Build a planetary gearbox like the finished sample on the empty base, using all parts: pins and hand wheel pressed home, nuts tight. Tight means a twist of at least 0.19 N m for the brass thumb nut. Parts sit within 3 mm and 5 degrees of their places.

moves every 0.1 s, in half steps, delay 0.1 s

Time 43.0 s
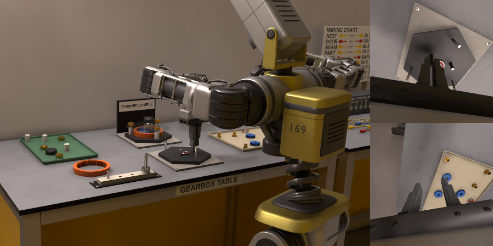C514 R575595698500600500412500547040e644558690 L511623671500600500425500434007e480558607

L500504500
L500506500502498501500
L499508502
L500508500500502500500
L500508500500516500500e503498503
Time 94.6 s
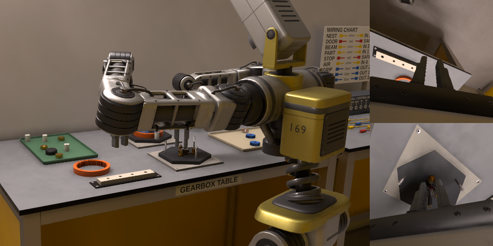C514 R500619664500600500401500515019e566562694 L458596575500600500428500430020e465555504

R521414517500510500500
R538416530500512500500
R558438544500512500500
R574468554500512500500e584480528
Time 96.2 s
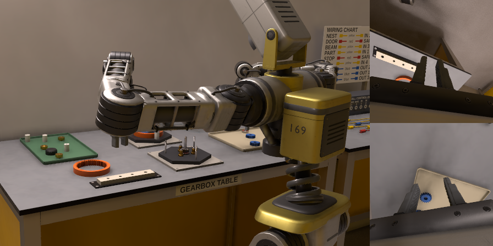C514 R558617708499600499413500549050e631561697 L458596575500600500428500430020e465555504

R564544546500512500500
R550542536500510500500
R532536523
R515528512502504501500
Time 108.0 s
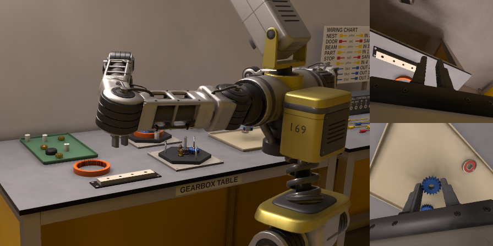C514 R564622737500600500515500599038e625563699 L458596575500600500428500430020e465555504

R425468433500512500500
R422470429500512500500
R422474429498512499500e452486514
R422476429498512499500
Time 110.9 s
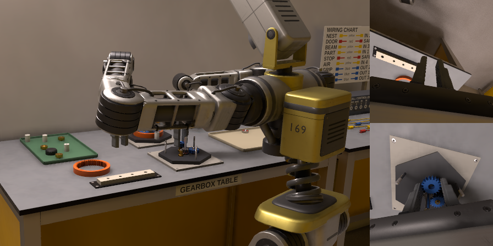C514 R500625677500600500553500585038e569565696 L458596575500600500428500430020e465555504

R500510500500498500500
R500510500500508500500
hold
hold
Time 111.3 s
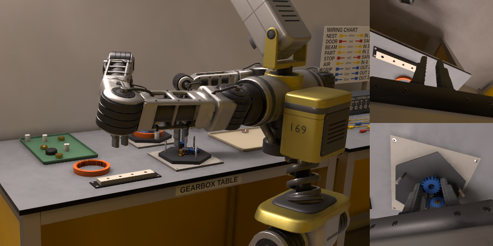C514 R499625677500600500554500584038e569565696 L458596575500600500428500430020e465555504

R501506498
R499504497
hold
hold
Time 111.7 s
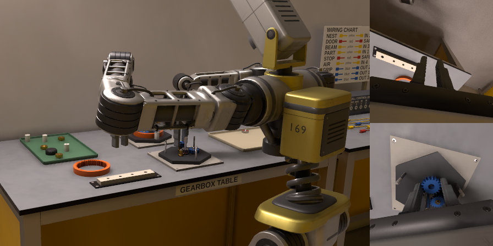C514 R499625677500600501554500584038e569565696 L458596575500600500428500430020e465555504

R500504500
R501502503
hold
hold
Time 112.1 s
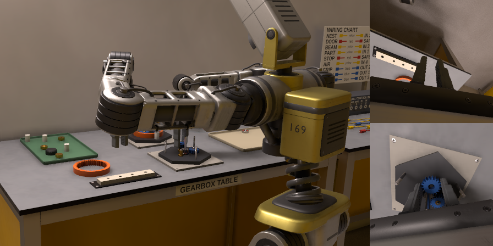C514 R500625677500600500554500584038e569566696 L458596575500600500428500430020e465555504

hold
R500508500
R500514500
R499514502
R499510502
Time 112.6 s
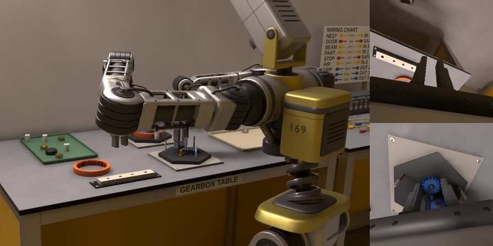C514 R499627677500600500554500584038e569567696 L458596575500600500428500430020e465555504

hold
R500504500
hold
hold
R500500500500500500510
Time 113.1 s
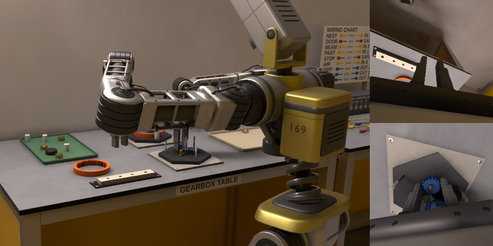C514 R499628677500600500554500584038e569567696 L458596575500600500428500430020e465555504

hold
hold
R500500500
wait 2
R500492500
R500482500
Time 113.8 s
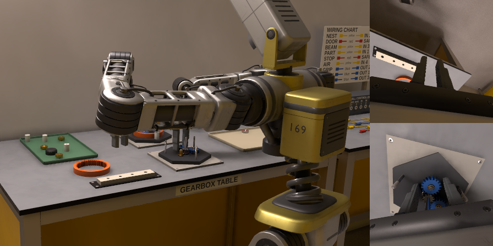C514 R499628677500600500554500584048e569567696 L458596575500600500428500430020e465555504

R500470500
R500460500
R502440501500498500500
R507422503500496500500
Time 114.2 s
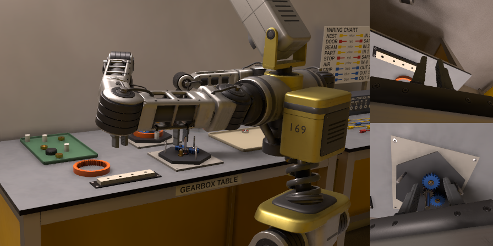C514 R500621677500600500554500584048e570563696 L458596575500600500428500430020e465555504

R520410510500494500500
R536410518500494500500
R559436531500492500500
R580470542501492498500
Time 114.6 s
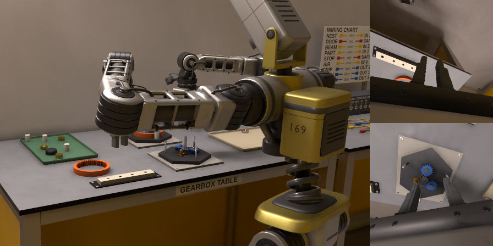C514 R505602680499600501550500586048e577555699 L458596575500600500428500430020e465555504

R591504548499492497500
R591524548498492499500
R591534548500492500500
R593534548501492498500
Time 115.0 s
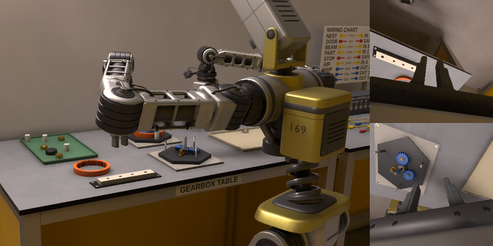C514 R524603690499600500545500589048e598558703 L458596575500600500428500430020e465555504

R592532550501492498500e596510496
R590530550498494499500e594506489
R592528550498494499500
R592528550500494500500
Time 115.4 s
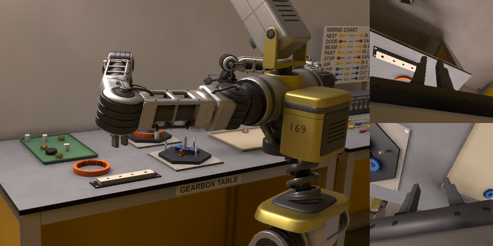C514 R544610701499600500540500592048e619560701 L458596575500600500428500430020e465555504

R592526550501494498500
R592526550501494498500
R592526550500494500500
R592528550500496500500
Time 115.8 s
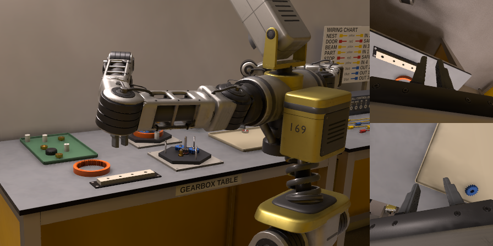C514 R562615711500600500536500593048e632561697 L458596575500600500428500430020e465555504

R592530550500496500500
R586532548500494500500
R574534541
R560534534501496498500
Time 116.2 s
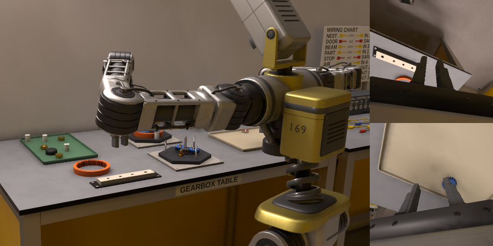C514 R581622722499600500532500595048e645561689 L458596575500600500428500430020e465555504

R541532522
R522528510500498500500
R509516505
R502504501
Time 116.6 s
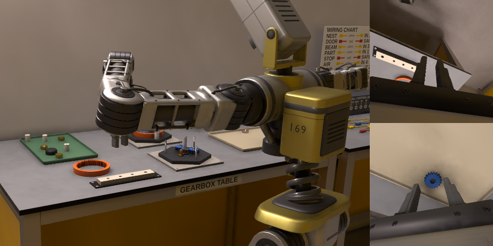C514 R591629727500600500530500595048e649561686 L458596575500600500428500430020e465555504

hold
hold
R497506501
R497514503
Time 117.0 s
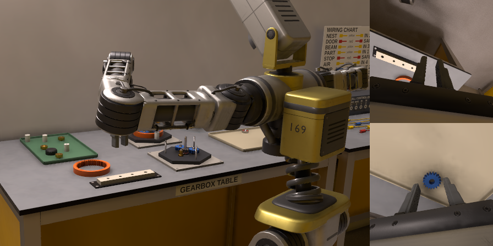C514 R591629727500600500530500595048e649561686 L458596575500600500428500430020e465555504

R499520504501498498500
R499520502
R500512500
hold
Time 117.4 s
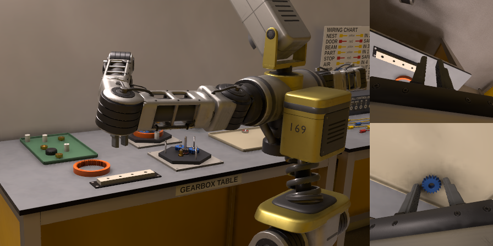C514 R590633728501600500529500596048e648562687 L458596575500600500428500430020e465555504

hold
R500500500500500500460
R500500500500500500460
R500500500500500500460
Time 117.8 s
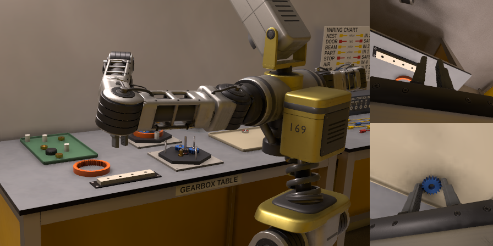C514 R590633728500600500529500596038e648562687 L458596575500600500428500430020e465555504

hold
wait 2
R500486500
R497468497
R482456485500494500500
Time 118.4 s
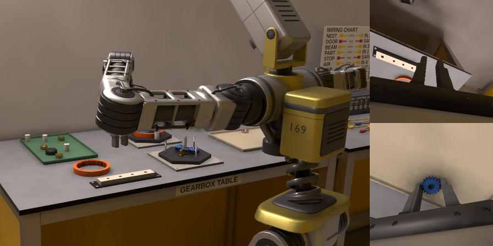C514 R590630728500600500529500596038e648562687 L458596575500600500428500430020e465555504

R464452467500486500500
R445454449500480500500
R432460437500480500500
R425468433500480500500
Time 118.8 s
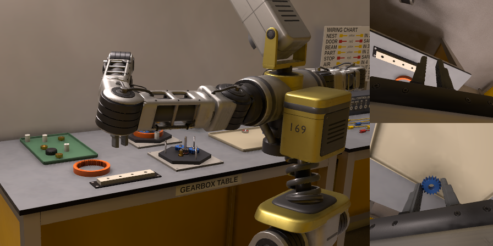C514 R579620718500600501517499599038e646561689 L458596575500600500428500430020e465555504

R423474432500478500500e458498531
R423476432498478499500e448496534
R421476431497478501500e440496535
R421476431499478502500e431496536
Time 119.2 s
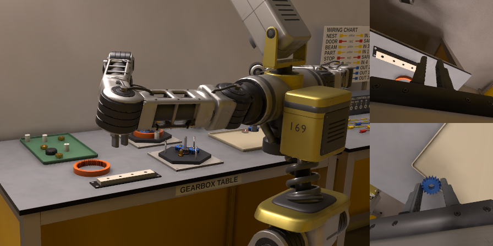C514 R565616704501600501503499600038e638561694 L458596575500600500428500430020e465555504

R420476435500478500500e423496533
R420476435500476500500e414494529
R419474439500476500500e409490525
R418472441500474500500e405486519
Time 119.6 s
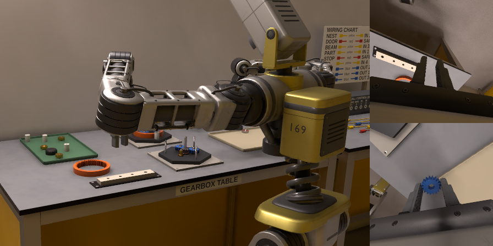C514 R546609688501600501483499599038e616559702 L458596575500600500428500430020e465555504

R415472442499474502500
R414472445499472502500
R413470447500472500500
R411470453500470500500
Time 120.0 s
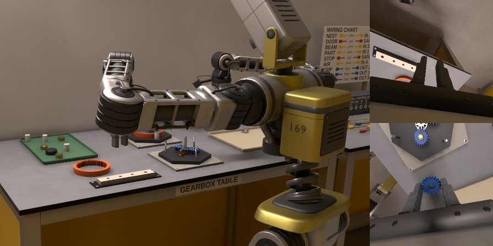C514 R527603676500600501463499593038e593556703 L458596575500600500428500430020e465555504

R410472457500468500500
R407486458499468502500
R407506462499468502500
R425542471500468500500
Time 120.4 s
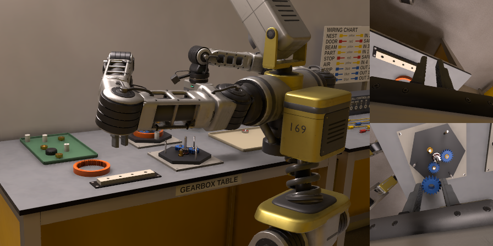C514 R507600667500600501442500582038e572555697 L458596575500600500428500430020e465555504

R445574481500470500500
R469582490499476502500
R486574497501482503500
R496558500501486503500
